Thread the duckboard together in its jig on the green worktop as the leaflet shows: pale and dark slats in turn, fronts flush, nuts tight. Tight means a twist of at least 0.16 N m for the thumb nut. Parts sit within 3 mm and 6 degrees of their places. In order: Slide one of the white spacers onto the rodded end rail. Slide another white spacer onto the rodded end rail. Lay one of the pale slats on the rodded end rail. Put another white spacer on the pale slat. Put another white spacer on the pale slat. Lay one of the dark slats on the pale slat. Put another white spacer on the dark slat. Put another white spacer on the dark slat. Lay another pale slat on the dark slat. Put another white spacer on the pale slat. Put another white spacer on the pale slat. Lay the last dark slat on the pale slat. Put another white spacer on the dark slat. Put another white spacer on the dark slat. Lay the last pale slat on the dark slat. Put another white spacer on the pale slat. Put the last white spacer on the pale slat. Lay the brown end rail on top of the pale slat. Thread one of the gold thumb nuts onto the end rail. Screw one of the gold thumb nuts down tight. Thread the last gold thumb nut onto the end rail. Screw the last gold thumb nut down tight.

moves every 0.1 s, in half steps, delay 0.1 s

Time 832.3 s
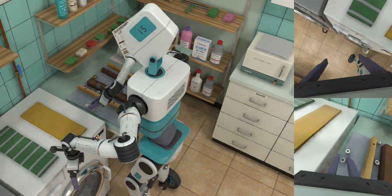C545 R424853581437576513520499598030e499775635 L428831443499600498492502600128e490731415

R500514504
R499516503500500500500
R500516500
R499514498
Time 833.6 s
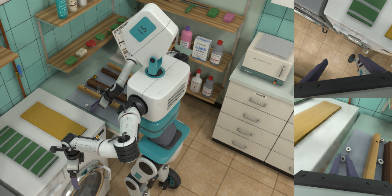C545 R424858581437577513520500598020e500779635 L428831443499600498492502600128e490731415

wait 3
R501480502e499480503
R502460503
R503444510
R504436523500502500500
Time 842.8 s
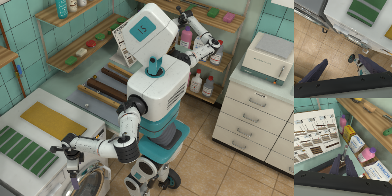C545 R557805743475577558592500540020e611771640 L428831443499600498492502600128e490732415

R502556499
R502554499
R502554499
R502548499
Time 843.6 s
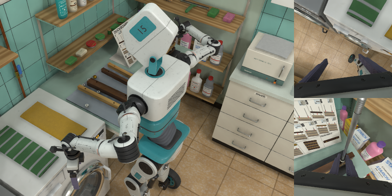C545 R557825743474577559592500540020e612771639 L427831443499600498492502600128e490732415

hold
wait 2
R500502500500500500514
hold
hold
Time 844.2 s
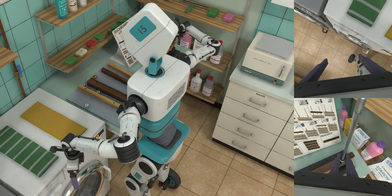C545 R557825743474577559591500540020e612771638 L427831443499600498492502600128e490732415

hold
hold
R500498500
R501498497
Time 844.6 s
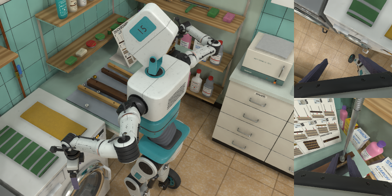C545 R558826743474577558592500540034e612771638 L428831443499600498492502600128e490732415

R505492488
R510486476
R514478460
R520474450
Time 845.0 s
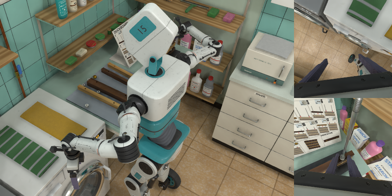C545 R559824741474577559592500540034e615772636 L428831443499600498492502600128e490732415

R519480460
R511488475
R503494489499500498500
hold
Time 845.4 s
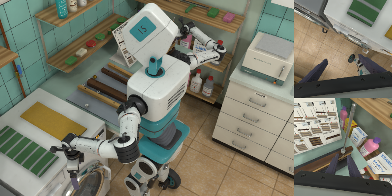C545 R562820732475577559592500540034e620775629 L428831443499600498492502600128e490732415

R500500500500500500500
hold
R498500497e499508498
R490502483498498501500
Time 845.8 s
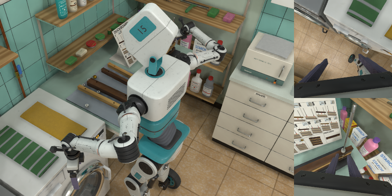C545 R562819732475577559592499540034e620774628 L428831443499600498492502600128e490732415

R481502462497494499500
R472500440496492497500
R464500422494490497500e515508473
R461500414494488497500
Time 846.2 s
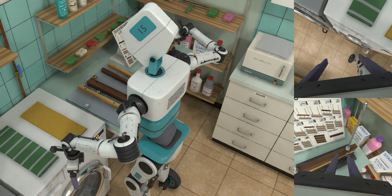C545 R558820724474578557590499543034e622775625 L428831443499600498492502600128e489731415

R462502411495488498500
R462502411495488498500e512506473
R459502410494488497500
R456504412494488497500e505502488
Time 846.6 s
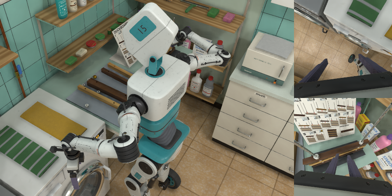C545 R551820707471580552587499550034e625777619 L428831443499600498492502600128e489731415

R453506416491488496500
R448510419490488494500
R441516423489488492500e485488531
R437520427486488492500
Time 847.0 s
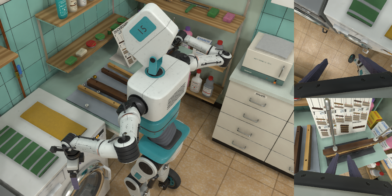C545 R541820688470584545582499557034e626776618 L428831443499600498492502600128e490732415

R434520431486488492500
R436522430488488491500e464480563
R437518432489488492500
R435516436489488492500
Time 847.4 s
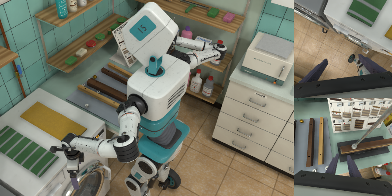C545 R525825670472590534576499565034e619772630 L427831443499600498492502600128e489731415

R433516437490488490500
R429516441491490491500
R423518444492492493503
R420516446492494493500
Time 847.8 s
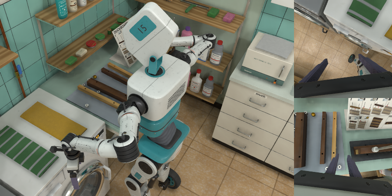C545 R510829656476594525570499571034e603764647 L428831443499600498492502600128e489731415

R420514446492494493500
R420512446492492493500
R423512447493492492500e379470528
R424514449493494492500
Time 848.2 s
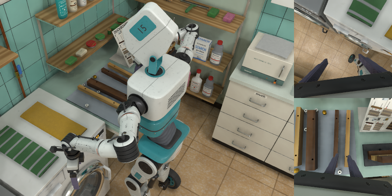C545 R493833645481596519567499575037e576757660 L427831443499600498492502600128e489731415

R424514449493494495500
R423514447493492495500
R424514449493492492500
R424514449493494492500e394496481
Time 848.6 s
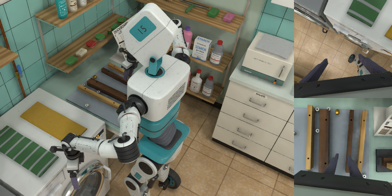C545 R476836633486598513563499578037e550753662 L428831443499600498492502600128e490732415

R422512450493494492500
R423514451494492494500
R423516451494492494500
R423512451493494492500
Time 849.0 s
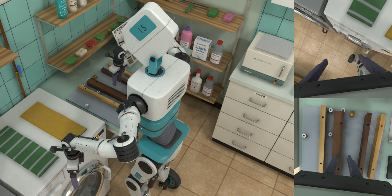C545 R458839622492599508559498581037e527754657 L427831443499600498492502600128e489731415

R424512450493494492500
R426516449494494494500
R431522454494494494500
R449530466
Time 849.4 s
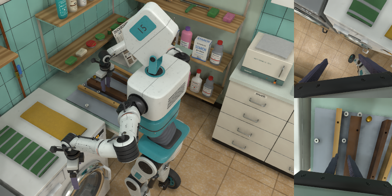C545 R441842611499600503555498584037e508758646 L427831443499600498492502600128e489731415

R470536482497498499500
R486534496
R497526502
hold
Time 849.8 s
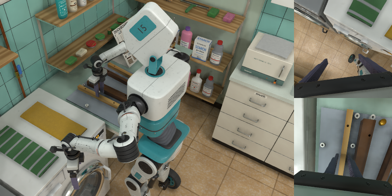C545 R434850606502600500553499585037e500764638 L428831443499600498492502600128e489731415

R501504502
hold
hold
R500510500
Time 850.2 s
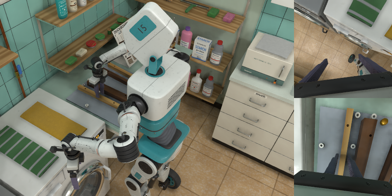C545 R434851606501600500553499585037e500765638 L428831443499600498492502600128e489731415

R500518500501498502500
R502526499
R502528499
R500526500
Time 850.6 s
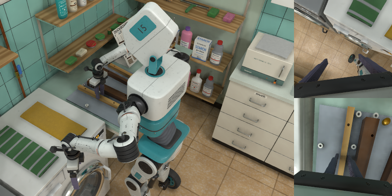C545 R434854606500600501552499585037e500766638 L427831443499600498492502600128e489731415

R501522502
R501514502
R500508500
hold
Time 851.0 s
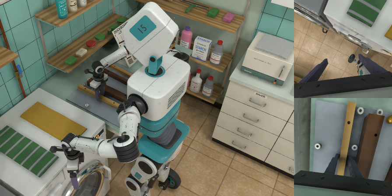C545 R434860607500600501552499585037e500769638 L428831443499600498492502600128e489731415

hold
R500500500500500500463
hold
hold
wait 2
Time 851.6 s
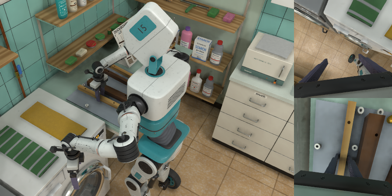C545 R434860607500600501552499585027e500769638 L428831443499600498492502600128e489731415

hold
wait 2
R500480500
R501460502e501470506
R502438503500502500500
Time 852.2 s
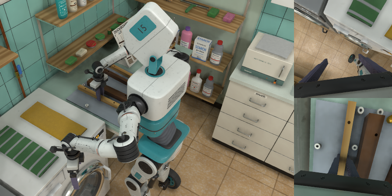C545 R434859606500600501552499585025e500769638 L427831443499600498492502600128e489731415

R507424505502504499500
R518420515500508500500
R529426527499512498500
R538432536499516498500
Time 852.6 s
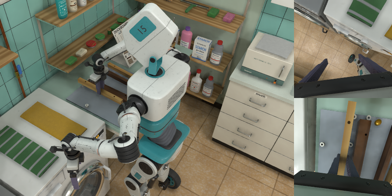C545 R436844608500600501555499583025e503759641 L427831443499600498492502600128e490732415

R545434539500518500500
R546436541500518500500
R546436541501518497500
R544438538501518497500
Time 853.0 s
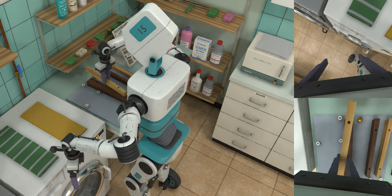C545 R445829617500600501566500575025e514751649 L428831443499600498492502600128e490732415

R544438535499518498500
R545436537500518500500
R545434539500518500500
R546434541499518498500
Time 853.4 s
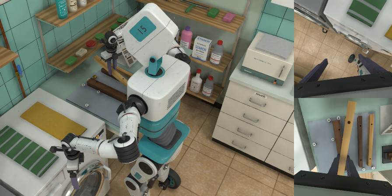C545 R455815625500600501576499565025e526745655 L427831443499600498492502600128e490732415

R543434540501518497500
R542436539502518499500e548472508
R543438540500518500500
R542438539500518500500
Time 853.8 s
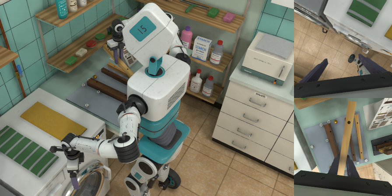C545 R465800634500600501584499554025e538739657 L427831443499600498492502600128e489731415

R540436539499518498500
R540434539501518497500
R542434539502518499500
R543436540502518499500
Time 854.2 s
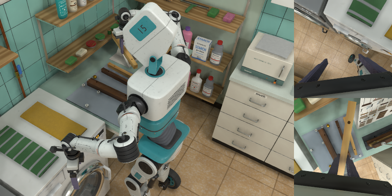C545 R474787643501600500591499542025e548736658 L427831443499600498492502600128e489731415

R544440542500518500500
R546454546500520500500e541486496
R551470552500522500500e549484493
R556484560502524499500
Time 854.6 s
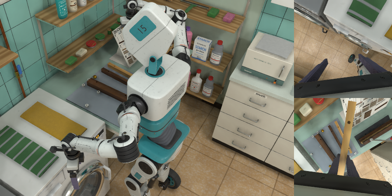C545 R483775652500600500595500530025e557733658 L427831443499600498492502600128e489731415

R558492564502524499500
R559498566500524500500
R559498566500524500500e545510498
R559498566502526499500
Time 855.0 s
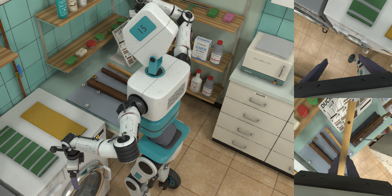C545 R496772665501600500599499512025e567735658 L428831443499600498492502600128e489731415

R558498564502526499500e534508495
R559502566501524497500
R559502566502524499500
R559502566502524499500e528510496
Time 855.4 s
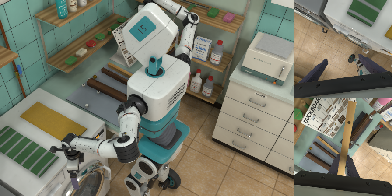C545 R509772680501600500600499493025e576738657 L428831443499600498492502600128e489731415

R560500563502524499500
R557498562502526499500e517498493
R555498561502526499500
R555494561502524499500e507492496
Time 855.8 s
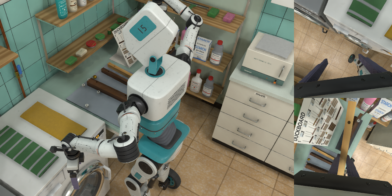C545 R523772694501600500597499475025e580739656 L428831443499600498492502600128e489731415

R555496563502524499500
R553500562502524499500
R547504556502520499500
R533512539502514499500
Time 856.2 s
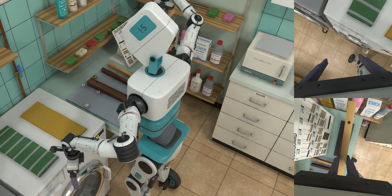C545 R536772708501600499590499457025e581738656 L427831443499600498492502600128e489731415

R520518523502508499500
R509518511
R502514503
hold
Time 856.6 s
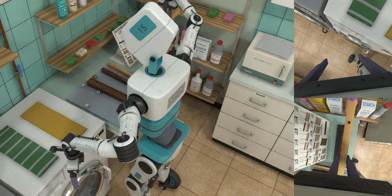C545 R543776716501600500586499448025e580739656 L428831443499600498492502600128e489731415

hold
hold
R498500501
R497502504
R499504503
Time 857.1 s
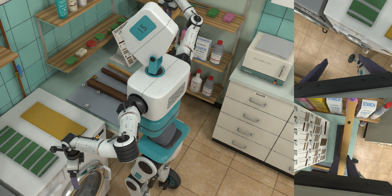C545 R542777716501600500586499448025e581740656 L428831443499600498492502600128e489731415

R499504503
R500504500
R500504500
R500506500
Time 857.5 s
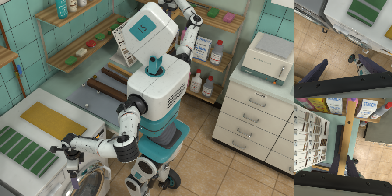C545 R542778716501600500586499448025e581740656 L428831443499600498492502600128e489731415

R502508499
R502508499
R500508500
R497510499
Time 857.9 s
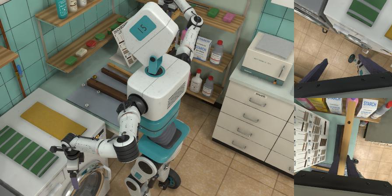C545 R543780716501600500586499448025e582741656 L428831443499600498492502600128e489731415

R499510498
R500510500
R500508500
R500506500
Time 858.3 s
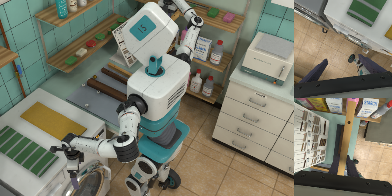C545 R542782716501600500586499448025e582743656 L428831443499600498492502600128e489731415

hold
hold
hold
R499504498
R499514498500502500500
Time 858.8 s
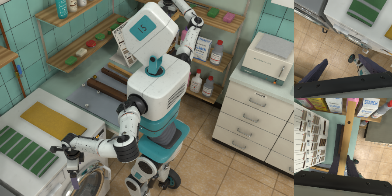C545 R542783716501600500586499448025e583743656 L428831443499600498492502600128e489731415

R500526500
R500536500
R500542500
R500544500
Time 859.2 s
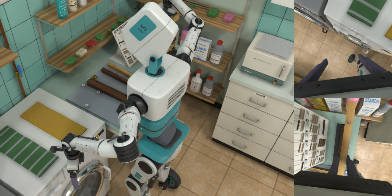C545 R542789716501600500585499448025e584746656 L428831443499600498492502600128e489731415

R500544500
R500542500
R500542500
R500544500
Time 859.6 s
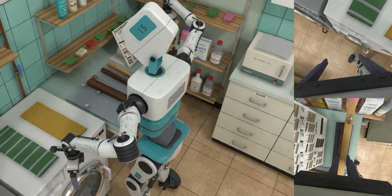C545 R542799716501600500585499448025e587750656 L428831443499600498492502600128e489731415

R500544500
R500542500
R499542498501500502500
R499542498
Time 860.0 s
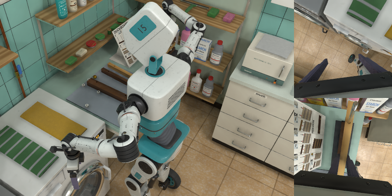C545 R542809716501600500585499448025e588753656 L428831443499600498492502600128e489731415

R500544500
R500544500
R500538500
R500528500
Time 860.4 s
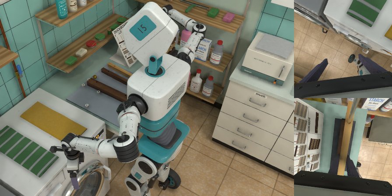C545 R542818716501600500585499448025e590755655 L428831443499600498492502600128e489731415

R500516500
hold
hold
hold
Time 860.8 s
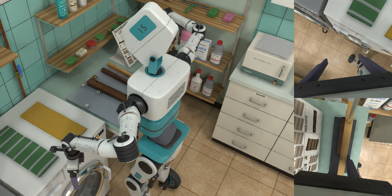C545 R542823716501600500585499448025e590756655 L428831443499600498492502600128e489731415

R500500500
R500502500499500498514
R500502500499500498511
hold
hold
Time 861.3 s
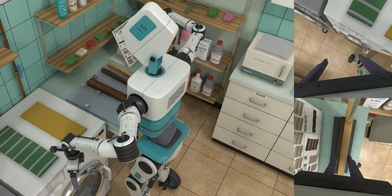C545 R542823716501600499585499448038e589756656 L427831443499600498492502600128e489731415

R500498500
R500490500
R500478500
R500462500
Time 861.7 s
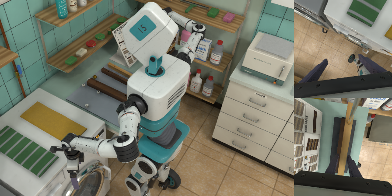C545 R542822716501600500585499448036e589756656 L428831443499600498492502600128e489731415

R497452499
R499460498
R500474500
R500488500
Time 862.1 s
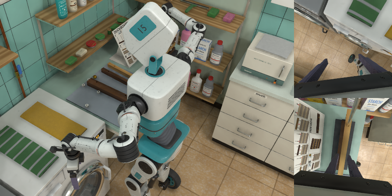C545 R542813716501600500585499448036e589754656 L427831443499600498492502600128e489731415

R500496500
hold
hold
R513488490500498500500
R524472477500496500500
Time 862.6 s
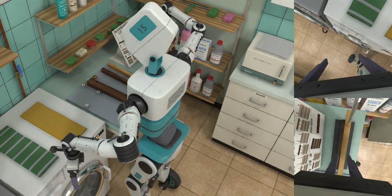C545 R542812716501600500585499448036e589754656 L428831443499600498492502600128e489731415

R532458464500492500500
R533452452500486500500
R519462444500480500500
R500478438501474497500
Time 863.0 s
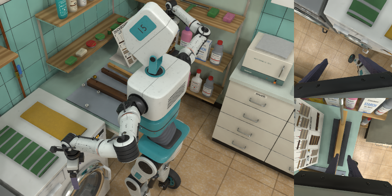C545 R547805710501600500588499452036e596759652 L428831443499600498492502600128e489731415

R482490435501468497500
R473496430501464497500e510520492
R471500427499464498500
R471500427500466500500
